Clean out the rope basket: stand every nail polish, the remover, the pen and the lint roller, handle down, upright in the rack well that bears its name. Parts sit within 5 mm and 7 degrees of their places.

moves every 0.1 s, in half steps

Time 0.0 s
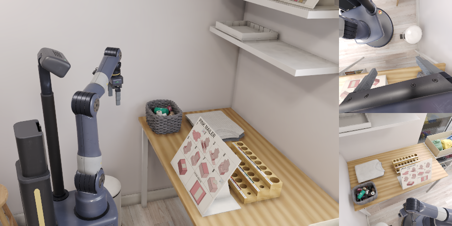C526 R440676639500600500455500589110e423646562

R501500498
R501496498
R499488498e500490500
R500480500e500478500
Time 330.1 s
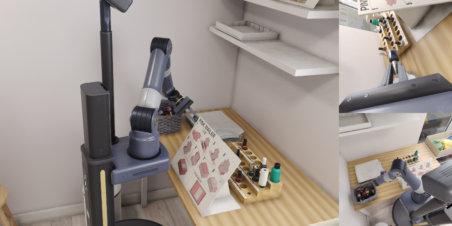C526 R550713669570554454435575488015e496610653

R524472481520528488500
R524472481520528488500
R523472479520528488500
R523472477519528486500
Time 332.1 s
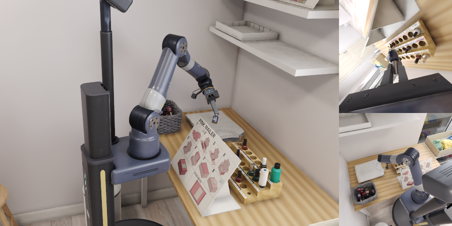C526 R573693645532566432521565573015e512601634

R521498477513532486500
R520498476511532487500
R520500476511532487500
R520504476511532487500
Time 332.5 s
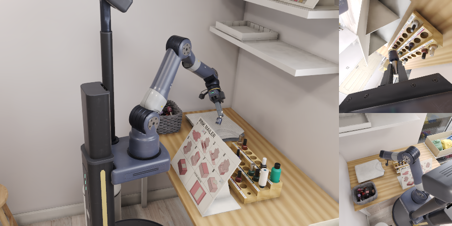C526 R577693641523569432543556571015e517602632

R521506477509532487500
R521508477509532487500
R522510475509532487500
R522510475509532487500
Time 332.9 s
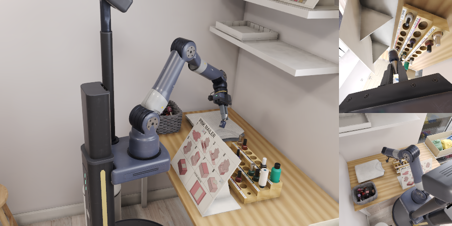C526 R583695635512572432567545559015e522604630

R524512474507532488500
R524516474507534488500
R524516474507534488500
R522516475505534488500
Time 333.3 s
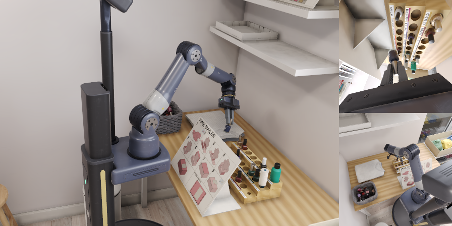C526 R588699630501575434584535542015e529608628

R521516473505534488500
R523516471504534486500
R523516471504532486500
R521518471505534488500
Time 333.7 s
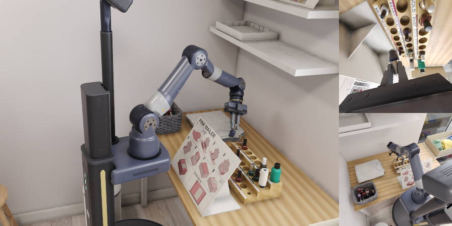C526 R593703624492578438595526519015e535611626

R520516469503534489500
R520516469503534489500
R518518470503534489500
R520518467501534489500
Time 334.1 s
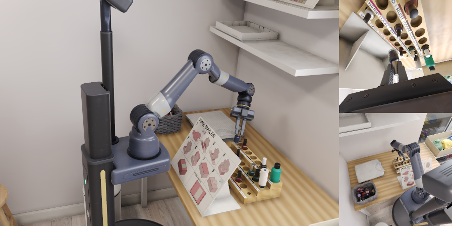C526 R597707619483580442598518497015e542615622

R519518465501534489500
R517516466501534489500
R517516466501536487500
R517518466501536489500
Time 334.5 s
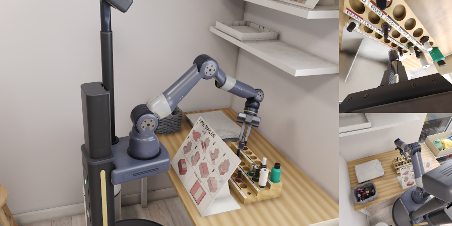C526 R602711611474582449594509467015e548620618

R517518464499534490500
R515518465499534490500
R513520465499534490500
R513522467500530492500
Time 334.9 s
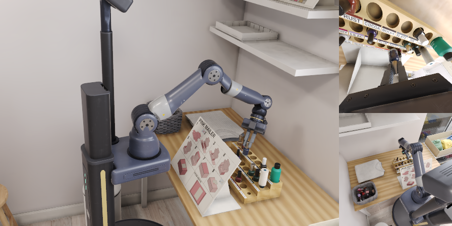C526 R606716603468584456583503444015e553624612

R511526472498524494500
R507530481499518496500
R503536489499512496500
R500534494501506498500
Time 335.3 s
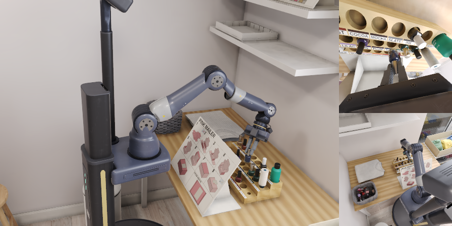C526 R608723600465585460575500434015e557629609

R499522496
hold
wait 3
R498498501
R496498501
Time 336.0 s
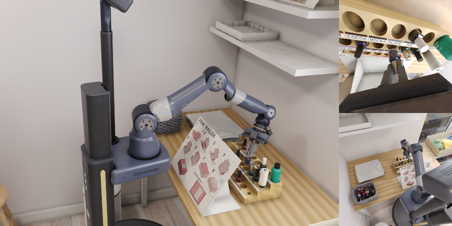C526 R608725599465585461575500434015e558631609

hold
hold
hold
R498512499
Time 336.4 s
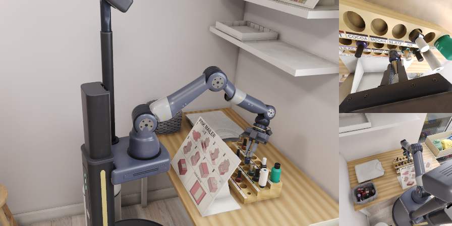C526 R608725600465585461575500434015e558630609

R498524499
R499522498
R500512500
hold
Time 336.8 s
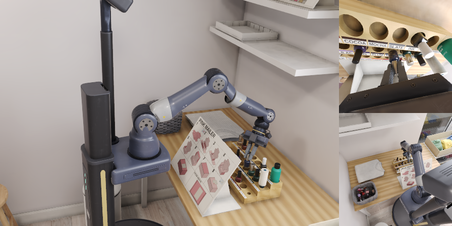C526 R608730600465585461575500434015e559633609

hold
hold
R498500499
R498502499
R499504498
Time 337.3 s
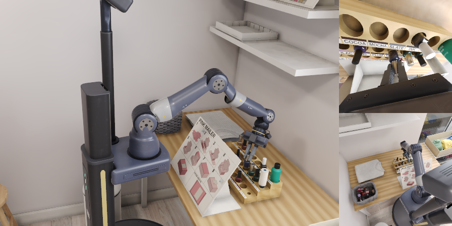C526 R607731600465585461575500434015e559633609

R499506498498500501500
R498508499
R498508501
R498508501
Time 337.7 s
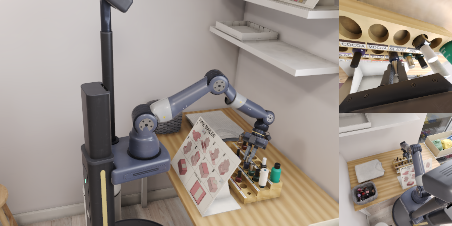C526 R607733600465584460575500434015e560634609

R500510500
R499510498
R498510499
R498510499
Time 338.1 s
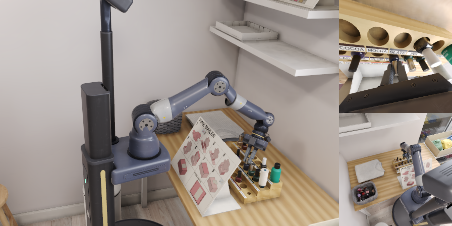C526 R607735599465585460575500434015e561636610

R498508501
R498508501
R498508499
R499508498
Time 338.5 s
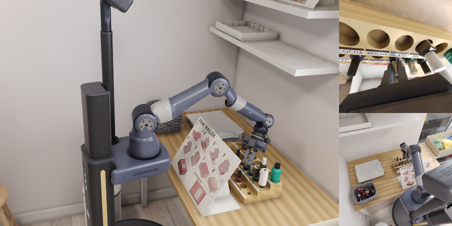C526 R607737600465584460575500434015e561637610

R499510498
R500510500
R498498499
R498498499
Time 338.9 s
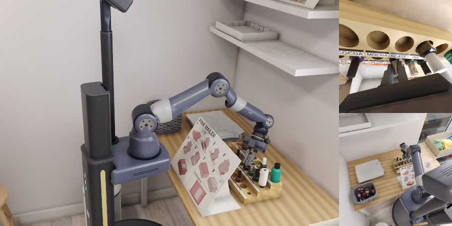C526 R608738600465584460575500434015e562638610

hold
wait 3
R499498498500500500515
R499498498500500500508
hold
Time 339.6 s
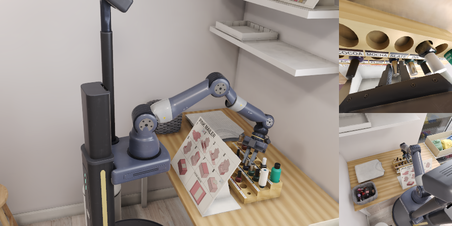C526 R608738599465584460575500434023e562638610

R498500501
R498498501
R498494501
R501488502
R501480504
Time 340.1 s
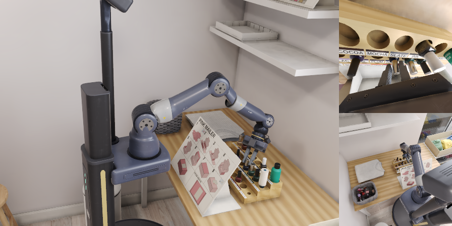C526 R608737600465584460575500434023e561637610

R504470505
R506458507
R506452507
R502448506
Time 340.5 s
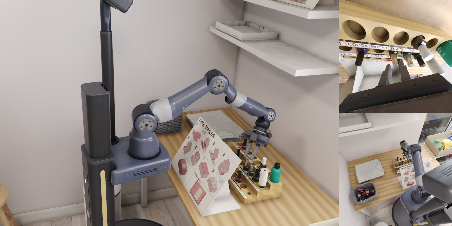C526 R609729601465585460575500434023e560634610

R501448504
R501462504
R501476502
R500490500
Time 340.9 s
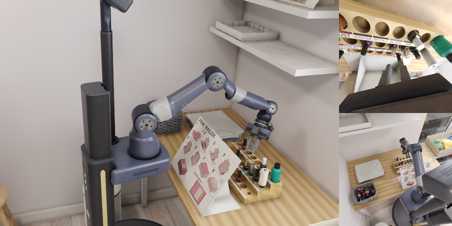C526 R610720602465585460575500434023e558630610

hold
R498498499
R498498499
R497498503502500499500
R497500511504500499500
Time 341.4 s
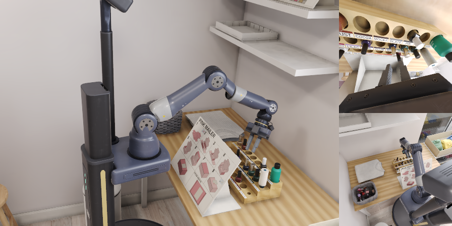C526 R610720602465585460575500434023e557630610

R496500528505498496500
R492498552511498495500
R487496572517496493500
R482494588521496492500
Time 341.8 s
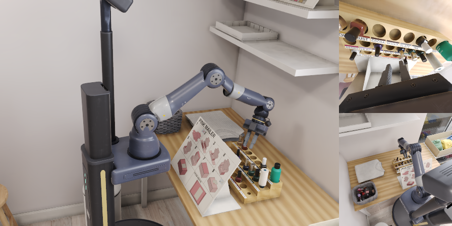C526 R609720611468588465576502435023e555627614

R475494596523496491500
R472492599523498491500
R470490598523498493500
R465486597523498493500
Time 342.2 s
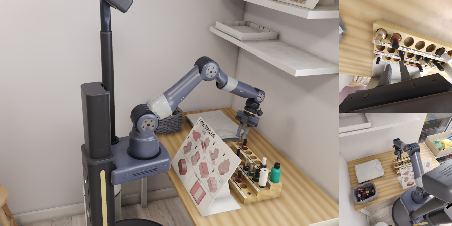C526 R603719632474594479578508438023e548622620

R461484596523500493500
R458484595524500495500
R456484594524500495500
R452480593524500495500
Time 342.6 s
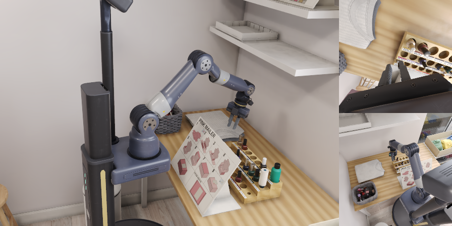C526 R594715657479598497579516441023e541616625

R449478590522502498500
R446476586523502500500
R443474583523502500500
R438472582523504500500
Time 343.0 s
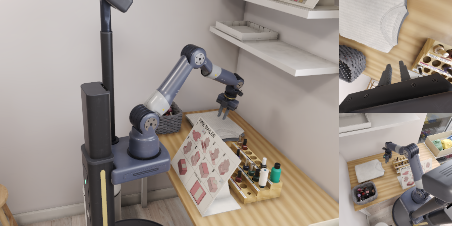C526 R582710676480597514579524443023e533610628

R438470580523506500500
R437468578523506500500
R434468575523506502500
R431466572524506504500
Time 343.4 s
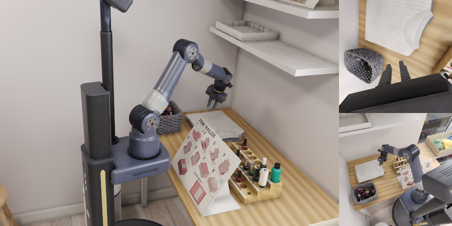C526 R568704694481593531576534445023e524605630

R430464568522506504500
R426470567521508507500
R424478568521510507505
R426488563519512507500
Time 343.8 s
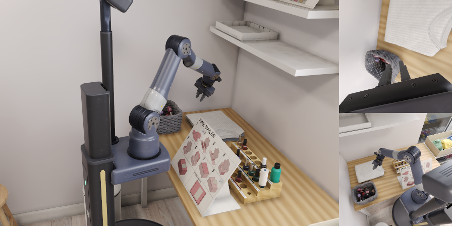C526 R552698710480587546571545446024e515601631

R426496561517514510513
R427506556516516512500
R427514552514516513515
R430526547510518512500
